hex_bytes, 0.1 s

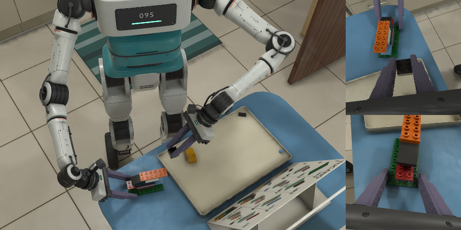R -113 1445 683, 71 68 18, 24 0 -97, 62. L 36 1349 787, -60 75 -26, -40 0 92, 30. Base. Camera 1462, 2 82 57, 100 -3 0

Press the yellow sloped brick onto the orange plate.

8008008008008008009708DA7918647B381A83FFFF800800800
